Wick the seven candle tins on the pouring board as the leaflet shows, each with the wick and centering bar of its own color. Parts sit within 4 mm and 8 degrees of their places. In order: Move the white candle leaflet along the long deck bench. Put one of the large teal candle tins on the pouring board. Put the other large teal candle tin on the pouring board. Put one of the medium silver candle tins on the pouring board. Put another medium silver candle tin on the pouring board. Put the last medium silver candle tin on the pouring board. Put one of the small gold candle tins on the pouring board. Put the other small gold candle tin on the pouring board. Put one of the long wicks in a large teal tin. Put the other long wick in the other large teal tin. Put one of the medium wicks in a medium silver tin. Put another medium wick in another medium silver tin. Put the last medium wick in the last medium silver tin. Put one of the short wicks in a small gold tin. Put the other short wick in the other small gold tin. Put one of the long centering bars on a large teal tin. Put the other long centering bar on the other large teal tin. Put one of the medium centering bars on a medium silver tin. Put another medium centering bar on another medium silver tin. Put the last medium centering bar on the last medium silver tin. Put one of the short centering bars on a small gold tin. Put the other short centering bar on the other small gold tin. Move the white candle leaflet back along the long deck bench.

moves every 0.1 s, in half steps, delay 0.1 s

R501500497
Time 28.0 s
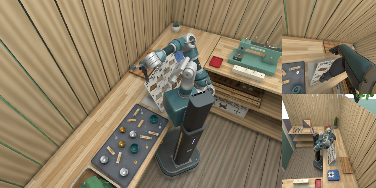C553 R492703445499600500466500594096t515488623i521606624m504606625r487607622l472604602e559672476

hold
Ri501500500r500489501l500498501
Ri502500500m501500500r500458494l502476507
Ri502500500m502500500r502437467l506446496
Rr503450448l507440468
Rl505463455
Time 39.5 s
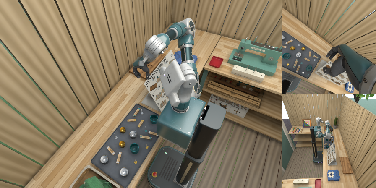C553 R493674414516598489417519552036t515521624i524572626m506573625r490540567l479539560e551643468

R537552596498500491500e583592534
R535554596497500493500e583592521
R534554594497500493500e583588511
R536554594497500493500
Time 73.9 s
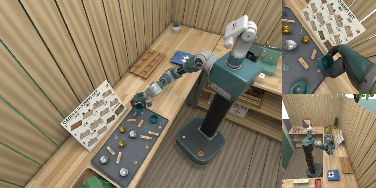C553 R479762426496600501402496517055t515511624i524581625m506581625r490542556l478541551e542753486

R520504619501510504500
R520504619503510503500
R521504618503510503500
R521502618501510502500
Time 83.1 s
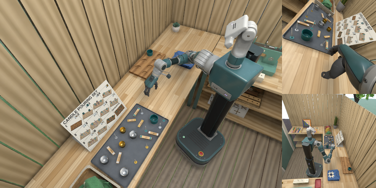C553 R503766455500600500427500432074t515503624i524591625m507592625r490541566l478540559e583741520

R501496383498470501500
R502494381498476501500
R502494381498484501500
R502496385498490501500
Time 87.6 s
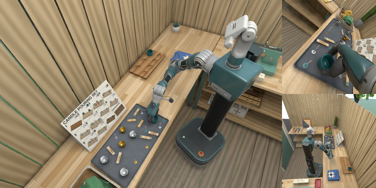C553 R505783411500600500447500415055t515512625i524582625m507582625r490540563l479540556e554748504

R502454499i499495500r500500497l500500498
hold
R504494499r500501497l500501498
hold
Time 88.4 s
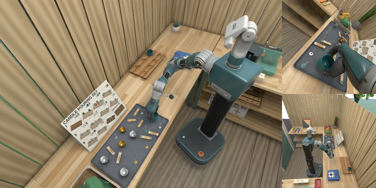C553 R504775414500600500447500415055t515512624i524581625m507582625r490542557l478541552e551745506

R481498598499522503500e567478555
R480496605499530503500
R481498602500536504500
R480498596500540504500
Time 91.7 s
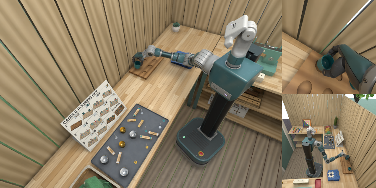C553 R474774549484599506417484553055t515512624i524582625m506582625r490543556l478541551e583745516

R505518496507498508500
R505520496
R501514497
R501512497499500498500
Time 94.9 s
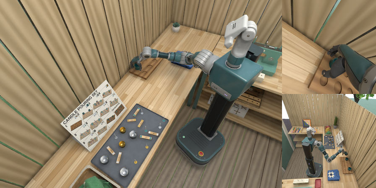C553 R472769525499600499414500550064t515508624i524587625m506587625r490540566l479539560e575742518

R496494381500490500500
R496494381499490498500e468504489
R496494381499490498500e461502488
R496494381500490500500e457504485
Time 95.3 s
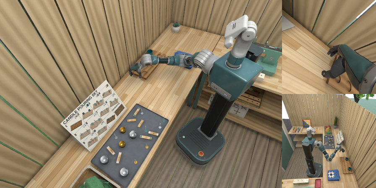C553 R471768502499600499410499544065t515507624i524587625m506587625r490540566l479539560e571745515

R496496381500490500500e453506480
R497496379500488500500e447504476
R495494379499488498500e442504469
R497494380497490499500e440506464
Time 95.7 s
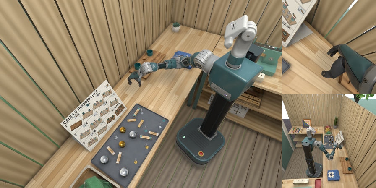C553 R470768478499600500408499538065t515507624i524587625m506587625r490540566l479539560e561745511

R496494381498490501500
R497494380500490500500
R497492380500488500500
R497494380500490500500
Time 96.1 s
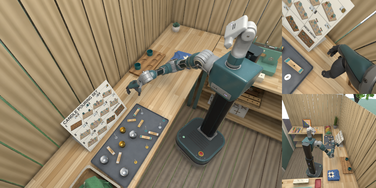C553 R469767454500600500405500532065t515507624i524587625m506587625r490540566l479539560e548747502

R499496380500490500500
R499494380498490501500
R498494382498488501500
R498494382500488500500
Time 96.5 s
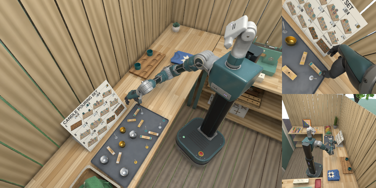C553 R468766430500600500403500525065t515507624i524587625m506587625r490540566l479539560e538750486

R498494382500490500500
R500494382500492500500
R500494382498494501500
R500494386498496501500
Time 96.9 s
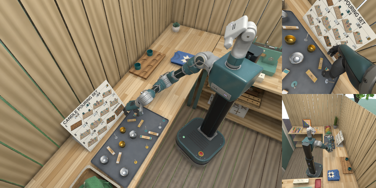C553 R467766406500600501402500519065t515507624i524587625m506587625r490540566l479539560e531751467

R500498397
R500504418
R502512445
R502514473
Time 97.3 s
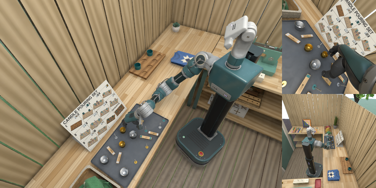C553 R466766385500600500401500517065t515507624i524587625m506587625r490540566l479539560e528750448

hold
hold
hold
hold
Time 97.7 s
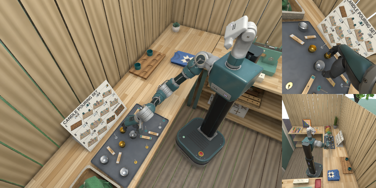C553 R466768382500600500401500517065t515507624i524587625m506587625r490540566l479539560e528750446

R504514499e500500506
R504534500
R505556502
R504568500
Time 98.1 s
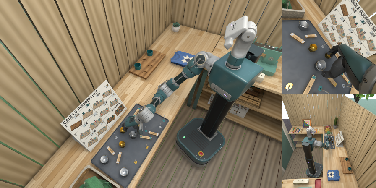C553 R466772382500600500401500517065t515507624i524587625m506587625r490540566l479539560e529750447

R504564500
R504550499
R504536500
R504526500
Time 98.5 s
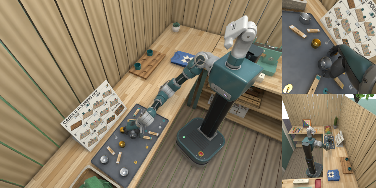C553 R466784382500600500401500517065t515507624i524587625m506587625r490540566l479539560e532754448

R503514501
hold
R502498499
hold
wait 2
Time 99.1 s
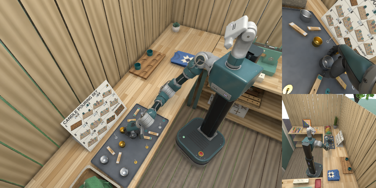C553 R466787382500600500401500517065t515507624i524587625m506587625r490540566l479539560e534755448

Rt500503500i500497500m500497500
Rt500506500i500495500m500495500
Ri500495500m500495500
Rt500505500i500495500m500495500
Rt500504500i500495500m500495500
Rt500504500i500495500m500495500
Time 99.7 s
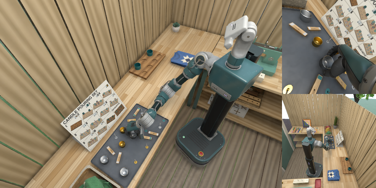C553 R466787382500600500401500517054t515512624i524581625m506581625r490540566l479539560e534755448

Rt500504500i500495500m500495500
Rt500499500i500495500m500498500
R502496499t500502500i500499500
R502484499t500507499i499499499m500498499r500500499l500500498
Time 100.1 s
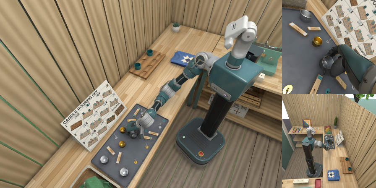C553 R466787382500600500401500517048t515513624i524576626m506577626r490540566l479539560e534755448

R502468499t501511499i499498500m500496499r500500497
R503452501t501509499l501500497
R503446501i500495500m500495499r500500497
R502462499t500508499r500500497l501500497
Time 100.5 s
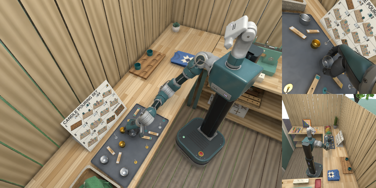C553 R466780382500600500401500517046t515516624i523577626m506577625r490540563l479539557e532754448

Re489490500
R504498499r500500497l500500498
Rl500500498
Rr500501497l500500498
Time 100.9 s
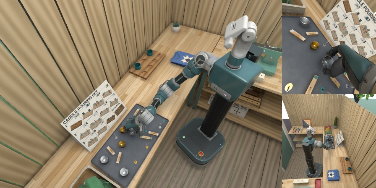C553 R466777382500600500401500517046t515516624i524576626m506576625r490540560l479539554e531752448

R504486505
R504464511r500501498l500501498
R509446533
R517440564
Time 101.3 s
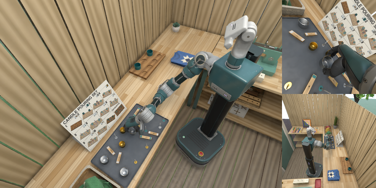C553 R467773384500600500401500517046t515516624i524576626m506576625r490541557l479540552e530752448

R524452594r499501499l500501499
R529468609501502502500
R531486615503506501500
R532498617503508501500r500502499l500501500
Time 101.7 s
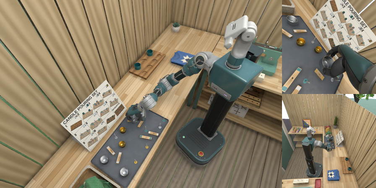C553 R471764402499600500402499518046t515516624i524576626m506576625r490542556l478541551e531752462

R532504617501508502500e539496609
R532506617501508504500e545490613
R532506617501510504500
R532506617501510504500
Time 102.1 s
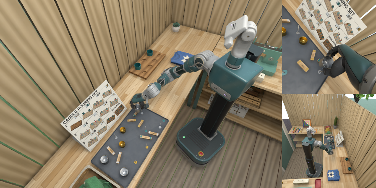C553 R477765426497600500403497523046t515516624i524576626m506576625r490543556l478542551e539752484

R532506617501510502500
R532506617503510503500
R533506616503510503500
R532506617501510504500
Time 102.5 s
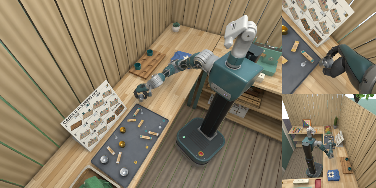C553 R483766449495600501405495529046t515516624i524576626m506576625r490543556l478542551e553748504

R532506617501510504500
R532506617501510504500
R533506616501510504500e610480538
R533506616501510504500e608478528
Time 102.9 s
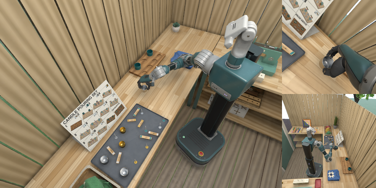C553 R489767473492600501407492535046t515516624i524576626m506576625r490543556l478542551e574745516

R532506617504510505500e602476519
R531506615504510505500
R531506615501510504500
R531506615501508504500e580492490
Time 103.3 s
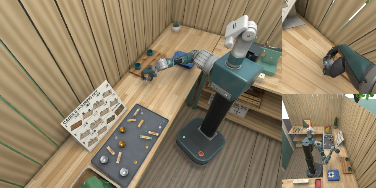C553 R495769496490599503409489541046t515516624i524576626m506576625r490543556l478542551e595740520

R530506613501508504500e569508474
R532508612501510504500e558524462
R531506610501510504500e546512471
R530506613501510504500e534508478
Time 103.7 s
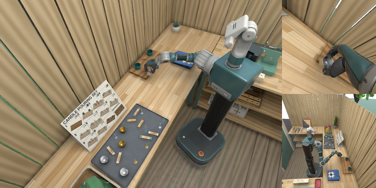C553 R501770520488599504412487547046t515516624i524576626m506576625r490543556l478542551e610741516

R530506613501508504500e524506484
R530508613501508504500
R529506611503506503500e508498499
R530506613503506501500e498498501
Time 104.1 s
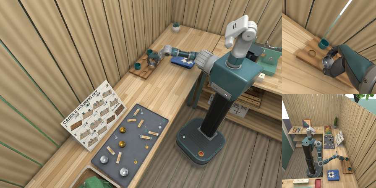C553 R507771543486599505415485551046t515516624i524576626m506576625r490543556l478542551e616741513

R530508607501504502500e495492509
R525508600e487496510
R520512578e480508504
R513518549e480512499
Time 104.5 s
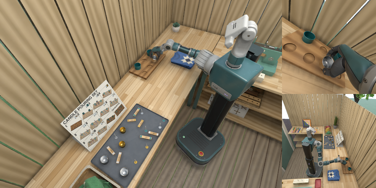C553 R513773565485599505417484553046t515516624i524576626m506576625r490543556l478542551e616740514

R506516521
R503508507
hold
hold
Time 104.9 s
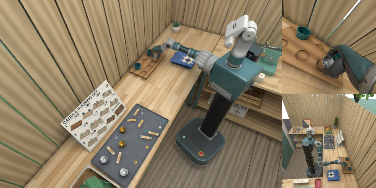C553 R514776570485599506417484553046t515516624i524576626m506576625r490543556l478542551e614741513

hold
hold
R499498496
R498498494
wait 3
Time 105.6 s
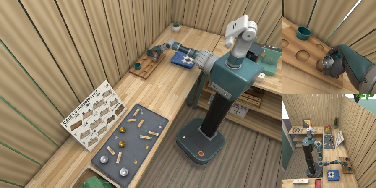C553 R514776570485599506417484553046t515516624i524576626m506576625r490543556l478542551e614742513

R500512494501498504500
R500526489503498507500
R503528490
R502518495
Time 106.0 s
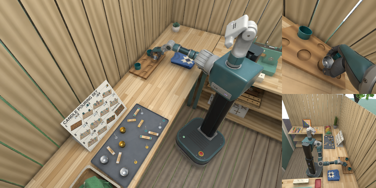C553 R513779569482598507417481552046t515516624i524576626m506576625r490543556l478542551e614743512

R503510497
R500508496499500496500
R499504498494500490500
R494502500489500483500
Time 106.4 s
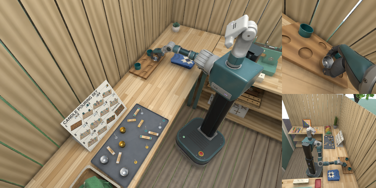C553 R514782569483598506416482552046t515516624i524576626m506576625r490543556l478542551e615744510

R491504504487500477500
R489506504486500475500
R493504503491500484500
R497500499
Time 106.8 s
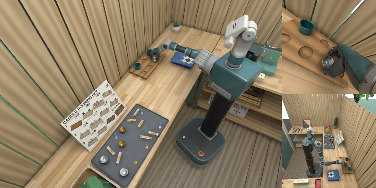C553 R513783570498600497415500553046t515516624i524576626m506576625r490543556l478542551e608740517

hold
R501498497500500500500
hold
hold
